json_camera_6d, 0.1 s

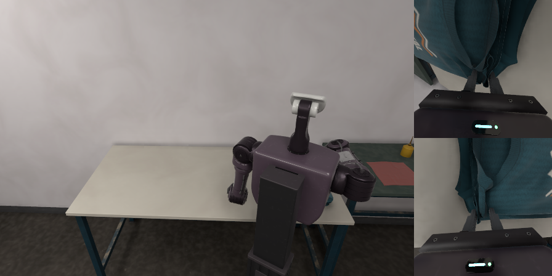R 408 340 1529, 20 71 67, 97 -23 -5, 28. L 407 220 1726, 47 58 66, -88 40 28, 27. Base. Camera 1123, -3 -87 -50
{"right": {"position": [0.408, 0.340, 1.529], "rotation": [-0.115, -0.666, 0.737, 0.973, -0.226, -0.053], "gripper": 0.028}, "left": {"position": [0.407, 0.220, 1.726], "rotation": [0.098, 0.709, -0.698, -0.875, 0.395, 0.279], "gripper": 0.027}, "base": [0.000, 0.000, 0.000]}

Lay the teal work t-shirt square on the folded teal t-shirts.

{"right": {"position": [0.408, 0.342, 1.530], "rotation": [-0.115, -0.666, 0.737, 0.975, -0.219, -0.046], "gripper": 0.028}, "left": {"position": [0.406, 0.225, 1.728], "rotation": [0.094, 0.705, -0.703, -0.879, 0.391, 0.274], "gripper": 0.028}, "base": [0.000, 0.000, 0.000]}
